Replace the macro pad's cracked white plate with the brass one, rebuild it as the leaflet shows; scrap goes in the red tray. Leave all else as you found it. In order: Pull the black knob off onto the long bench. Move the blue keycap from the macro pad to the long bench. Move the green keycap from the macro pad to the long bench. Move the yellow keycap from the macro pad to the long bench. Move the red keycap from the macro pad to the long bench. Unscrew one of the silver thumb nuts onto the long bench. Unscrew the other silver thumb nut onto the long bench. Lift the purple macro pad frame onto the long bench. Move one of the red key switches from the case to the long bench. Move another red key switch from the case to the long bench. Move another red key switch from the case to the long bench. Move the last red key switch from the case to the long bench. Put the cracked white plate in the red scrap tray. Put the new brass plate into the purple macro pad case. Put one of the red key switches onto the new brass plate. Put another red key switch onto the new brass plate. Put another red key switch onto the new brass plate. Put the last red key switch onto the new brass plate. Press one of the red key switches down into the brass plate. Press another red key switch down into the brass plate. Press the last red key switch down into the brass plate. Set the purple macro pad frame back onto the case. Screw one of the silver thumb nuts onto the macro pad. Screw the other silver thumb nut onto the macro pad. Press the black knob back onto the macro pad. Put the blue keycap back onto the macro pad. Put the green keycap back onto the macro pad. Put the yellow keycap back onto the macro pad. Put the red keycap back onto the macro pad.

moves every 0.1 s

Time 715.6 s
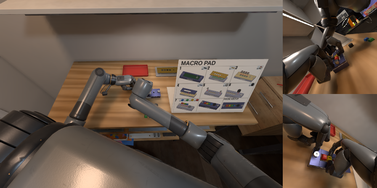C556 R506643354503600506522494597003t517532607i525559609m506544566r487541558e565606268 L490640357549587507414550492000t523456581i523453624m506456575r487459567e423617272 E522556

R499496500m500501498r500501499
Rt501504498
R500496499t501505498i499494497r500501499
R501499500r500501499
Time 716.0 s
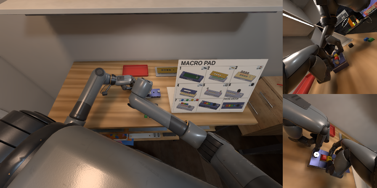C556 R506642354503600506522493597003t517532607i525558609m506545564r487542557e564606268 L490640357549587508414550492000t523456581i523453624m506456575r487459567e423617272 E522556

hold
hold
Li500503499
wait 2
R500496500
R500491499
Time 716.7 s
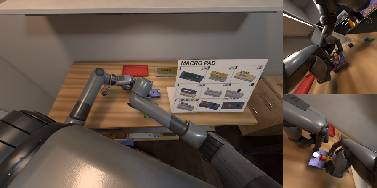C556 R506641354503600506522493597003t517532607i525558609m506545564r486543556e564606268 L490640357549587507414550492000t523456581i523453624m506456575r487459567e423617272 E522556

R499490492
R499493483
R498497478
R498499477500501500500
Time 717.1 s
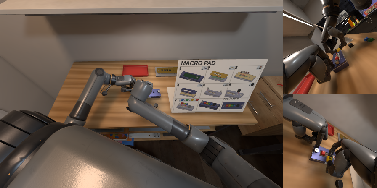C556 R505638347502600507522493597003t517532607i525558609m506545564r486543556e566608266 L490640357549587507414550492000t523456581i523453624m506456575r487459567e423617272 E522556

R497501477
R497502476
R497502476e506505489
R498502476
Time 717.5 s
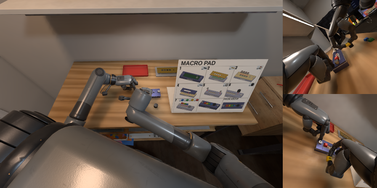C556 R504639338502600507522493597003t517532607i525558609m506545564r486543556e568611260 L490640357549587507414550492000t523456581i523453624m506456575r487459567e423617272 E522556

R498502477
R497502477i500496499
R497501477
R497501476
